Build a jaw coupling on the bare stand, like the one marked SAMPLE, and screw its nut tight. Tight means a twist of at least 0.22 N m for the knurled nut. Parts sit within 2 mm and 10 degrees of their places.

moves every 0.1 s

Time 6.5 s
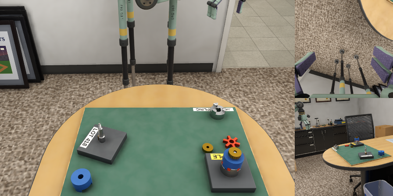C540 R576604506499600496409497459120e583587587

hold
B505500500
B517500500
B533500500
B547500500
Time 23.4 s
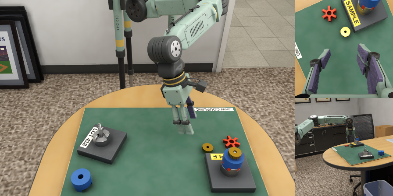C540 R534644397532594485456500410063e559584485

R554508503500523500500e529510534
R554509503500523500500e526511533
R549508503500521500500e521511529
R544507503500518500500e517511526
R528504502499512500500
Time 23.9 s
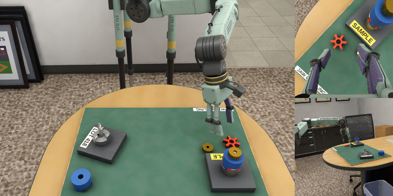C540 R560648398523594474426500433063e571589501

R516502501499507499500
R506501500500503499500
hold
hold
hold
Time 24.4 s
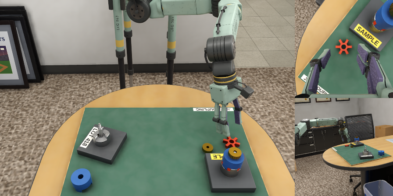C540 R565648398522594472422500438063e572591503

R500502500
R501506498
R503514496
R505521494
R506525493
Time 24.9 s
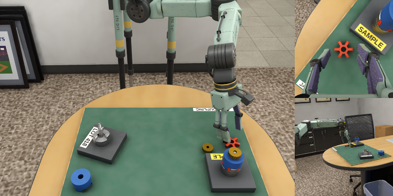C540 R566655396522594473422500438063e572594502

R506523493e499509495
R504516495e499506496
R502510498
R501504499
hold
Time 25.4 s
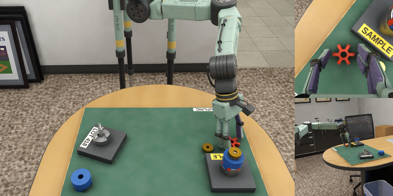C540 R568661394522594472422500438063e572597500

hold
R500500500500500500478
hold
hold
hold
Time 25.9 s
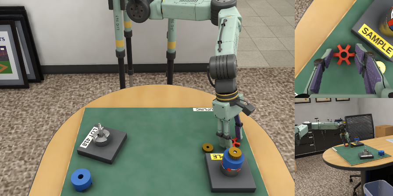C540 R568661394522594472422500438052e572597500

hold
hold
hold
R500496500
R500490500
R500480500
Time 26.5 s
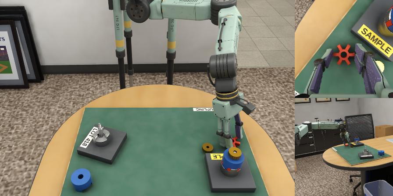C540 R568659394522593472422500438051e572597500

R500473500
R500477500
R500484500
R500494500
hold
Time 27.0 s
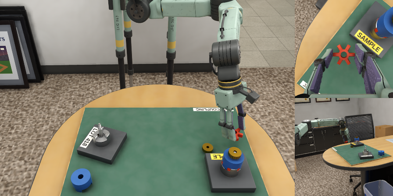C540 R568650395522593472422500438051e571593500

hold
R496499500e499496500
R489498500500501500500e498494498
R475494499500504500500e497493497
R462491499500506500500e495492494
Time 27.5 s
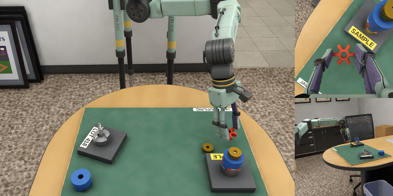C540 R561648394521593471419500441051e571591500

R452488499500507500500e493491491
R447487499500507500500e491492488
R444487498500507501500e489491486
R445487499501507500500e487491484
R444486499500508500500e486491483
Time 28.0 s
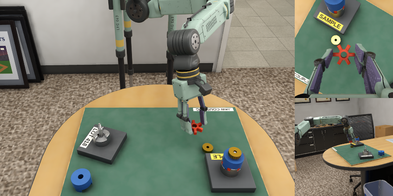C540 R533641394518593469412501452051e566586493

R445487499500508500500e484491482
R445487499500508501500e482490481
R444487498500508501500
R444487499500507501500
R445487499500507500500e476492478
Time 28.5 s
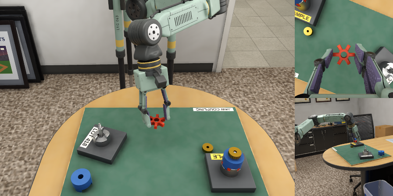C540 R504635394513594467407500464051e556582483

R445487499500508500500e474491478
R445487499500508500500e472492478
R445488499500508500500e471494479
R445491498500508500500e470496479
R448502498500507501500e472501480
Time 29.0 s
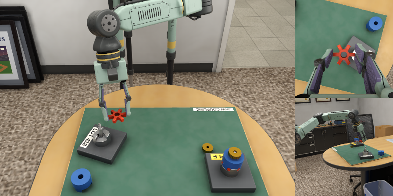C540 R475629393508594466403501478051e541578472

R455513499500506501500e476506482
R469515500
R483508500499503500500
R494502500
hold
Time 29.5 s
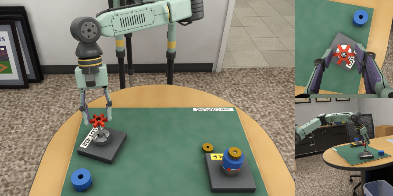C540 R463634393506593465401500483051e534580466

hold
R500506500
R500511500
R500516500
R500518500500499500500
R500520500e500506498
